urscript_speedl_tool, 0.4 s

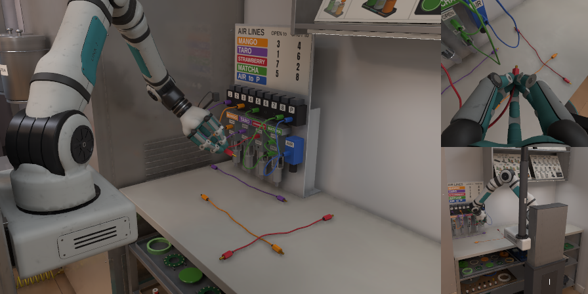R 0 383 1143, 70 70 -14, -64 53 -55, 5, tips 0 -13 149, 9 -3 147, 5 7 146, -6 8 148, -6 -4 146. Base. Camera 594, 0 32 95, 100 0 0

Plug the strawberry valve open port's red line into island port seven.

speedl(in_tool([0.039, -0.077, -0.051, 0.49, -0.11, -0.48]), a=5)
rq_move(255)
set_thumb([0.000, 0.000, 0.000])
set_index([0.000, 0.000, 0.000])
set_middle([0.000, 0.000, 0.000])
set_ring([0.000, 0.000, 0.000])
set_little([0.000, 0.000, 0.000])
set_base([0.000, 0.000, 0.000])
